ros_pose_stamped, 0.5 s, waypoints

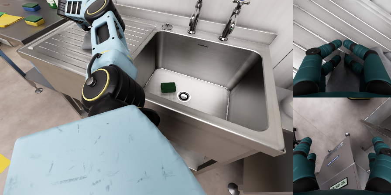R 418 -242 1033, 0 0 -100, 0 100 0, 112, tips 19 -66 131, 19 66 131, -19 66 131, -19 -66 131. L 57 927 931, 38 66 -65, 93 -29 24, 1, tips 19 9 131, 19 -8 132, -19 -10 132, -19 12 132. Camera 77 71 1298, 20 56 -80, 94 -34 0
right_pose: {position: {x: 0.4179, y: -0.2417, z: 1.0332}, orientation: {x: 0.000, y: -1.000, z: 0.001, w: 0.001}}
right_gripper: {position: 0.1117}
right_thumb: {thumb_x: 0.0186, thumb_y: -0.0659, thumb_z: 0.1311}
right_index: {index_x: 0.0186, index_y: 0.0658, index_z: 0.1312}
right_middle: {middle_x: -0.0186, middle_y: 0.0658, middle_z: 0.1312}
right_ring: {ring_x: -0.0186, ring_y: -0.0658, ring_z: 0.1312}
left_pose: {position: {x: 0.0565, y: 0.9269, z: 0.9310}, orientation: {x: -0.700, y: -0.577, z: -0.392, w: 0.150}}
left_gripper: {position: 0.0013}
left_thumb: {thumb_x: 0.0187, thumb_y: 0.0094, thumb_z: 0.1312}
left_index: {index_x: 0.0186, index_y: -0.0082, index_z: 0.1316}
left_middle: {middle_x: -0.0186, middle_y: -0.0095, middle_z: 0.1320}
left_ring: {ring_x: -0.0186, ring_y: 0.0124, ring_z: 0.1318}

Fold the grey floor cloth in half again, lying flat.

right_pose: {position: {x: 0.4180, y: -0.2416, z: 1.0333}, orientation: {x: 0.000, y: -1.000, z: 0.000, w: 0.001}}
right_thumb: {thumb_x: 0.0186, thumb_y: -0.0658, thumb_z: 0.1312}
right_index: {index_x: 0.0186, index_y: 0.0657, index_z: 0.1312}
right_middle: {middle_x: -0.0186, middle_y: 0.0657, middle_z: 0.1312}
right_ring: {ring_x: -0.0186, ring_y: -0.0657, ring_z: 0.1312}
left_pose: {position: {x: 0.0573, y: 0.9264, z: 0.9366}, orientation: {x: -0.700, y: -0.577, z: -0.392, w: 0.150}}
left_gripper: {position: 0.0000}
left_thumb: {thumb_x: 0.0187, thumb_y: 0.0007, thumb_z: 0.1301}
left_index: {index_x: 0.0186, index_y: 0.0008, index_z: 0.1300}
left_middle: {middle_x: -0.0186, middle_y: -0.0011, middle_z: 0.1297}
left_ring: {ring_x: -0.0186, ring_y: 0.0054, ring_z: 0.1298}
